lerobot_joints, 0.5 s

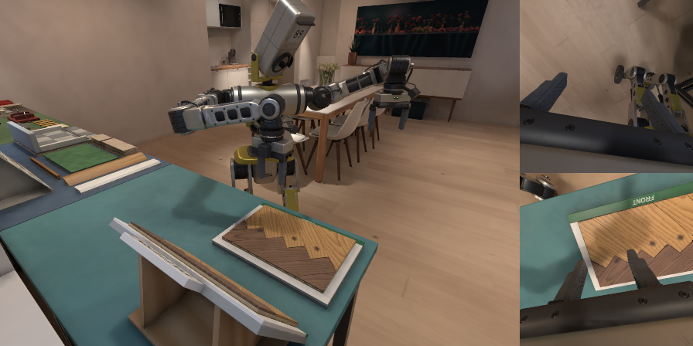R joints 91 20 -79 85 -90 101 -70, 474 -58 169, 1 0 -100, 71 71 1, 60. L joints 21 108 -2 118 115 -99 26, 297 397 250, 0 0 -100, 0 -100 0, 110. Torso joints 379. Base. Camera 1177 -189 531, -89 12 -44, 14 99 -1
{"right_j1.pos": 90.9, "right_j2.pos": 20.3, "right_j3.pos": -79.0, "right_j4.pos": 85.4, "right_j5.pos": -90.4, "right_j6.pos": 101.0, "right_j7.pos": -69.8, "right_grip.pos": 54, "left_j1.pos": 21.1, "left_j2.pos": 108.2, "left_j3.pos": -1.7, "left_j4.pos": 118.0, "left_j5.pos": 114.7, "left_j6.pos": -99.1, "left_j7.pos": 26.3, "left_grip.pos": 100, "t1.pos": 378.7, "forward.pos": 0.0, "left.pos": 0.0, "turn_left.pos": 0.0}

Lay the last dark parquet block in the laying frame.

{"right_j1.pos": 93.4, "right_j2.pos": 17.7, "right_j3.pos": -80.2, "right_j4.pos": 84.5, "right_j5.pos": -87.9, "right_j6.pos": 101.1, "right_j7.pos": -67.8, "right_grip.pos": 54, "left_j1.pos": 21.5, "left_j2.pos": 108.0, "left_j3.pos": -2.3, "left_j4.pos": 118.2, "left_j5.pos": 114.5, "left_j6.pos": -98.9, "left_j7.pos": 26.3, "left_grip.pos": 100, "t1.pos": 380.3, "forward.pos": 0.0, "left.pos": 0.0, "turn_left.pos": 0.0}
